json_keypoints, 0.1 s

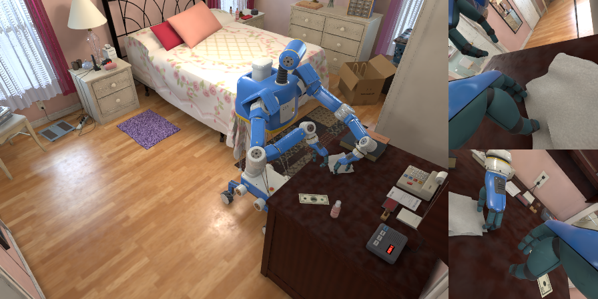R 479 -159 944, 0 0 -100, 100 -1 0, 34, tips 15 22 125, 21 71 125, 4 72 125. L 572 -26 845, 0 0 -100, 49 87 0, 52, tips 15 -13 124, 21 -80 126, 4 -80 125. Base. Camera 1011 -1387 2121, -55 51 -66, 69 72 -2
{"right": {"points": [479.0, -158.3, 1063.6, 452.2, -158.5, 943.5, 506.6, -159.0, 943.7], "thumb": [15.3, 22.2, 124.8], "index": [21.2, 71.5, 125.3], "middle": [4.5, 71.7, 125.4]}, "left": {"points": [572.2, -26.2, 965.0, 590.0, 5.4, 845.1, 554.4, -57.2, 844.9], "thumb": [15.0, -13.2, 124.5], "index": [20.9, -80.1, 125.6], "middle": [4.0, -80.4, 125.2]}, "base": [0.0, 0.0, 0.000]}

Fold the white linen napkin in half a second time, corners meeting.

{"right": {"points": [478.8, -158.1, 1063.7, 452.0, -158.3, 943.6, 506.5, -158.8, 943.9], "thumb": [15.2, 21.6, 124.8], "index": [21.1, 71.3, 125.2], "middle": [4.5, 71.8, 125.4]}, "left": {"points": [572.2, -26.5, 961.7, 590.3, 5.4, 841.9, 554.6, -57.6, 841.6], "thumb": [14.8, -13.3, 124.5], "index": [20.8, -80.1, 125.6], "middle": [4.1, -80.3, 125.5]}, "base": [0.0, 0.1, 0.000]}
